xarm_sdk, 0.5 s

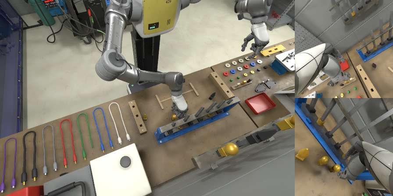R 630 -96 895, 6 -24 -97, 97 22 0, 28, tips 14 20 134, 16 82 135, 7 48 80, -11 43 71. L 539 331 1147, 1 0 -100, -100 0 -1, 25, tips 14 -22 134, 16 -80 135, 7 -47 80, -11 -43 71. Base. Camera 879 -390 1727, -44 18 -88, 38 92 0
right.set_servo_cartesian([630.0, -95.8, 894.9, 179.9, 14.0, 102.9])
right.set_gripper_position(230)
right.move_thumb(13.6, 20.3, 133.9)
right.move_index(16.3, 81.7, 135.4)
right.move_middle(7.1, 47.5, 79.7)
right.move_ring(-10.7, 43.5, 71.1)
left.set_servo_cartesian([539.5, 330.6, 1146.6, -179.7, -0.2, -89.9])
left.set_gripper_position(207)
left.move_thumb(13.9, -21.8, 133.9)
left.move_index(16.3, -79.6, 135.4)
left.move_middle(7.0, -46.8, 80.0)
left.move_ring(-10.8, -43.1, 71.0)
base.move(0.0, 0.0, 0.0)

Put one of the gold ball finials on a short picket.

right.set_servo_cartesian([629.4, -99.6, 884.0, 179.9, 14.0, 102.9])
right.set_gripper_position(231)
right.move_thumb(13.9, 20.1, 133.9)
right.move_middle(7.1, 47.5, 79.8)
right.move_ring(-10.7, 43.4, 71.2)
left.set_servo_cartesian([539.6, 329.9, 1146.5, -179.7, -0.1, -90.0])
left.set_gripper_position(205)
left.move_thumb(13.5, -21.9, 133.9)
left.move_index(16.2, -79.4, 135.4)
left.move_middle(6.2, -46.8, 80.3)
left.move_ring(-10.7, -43.0, 71.0)
base.move(0.0, -0.1, 0.0)
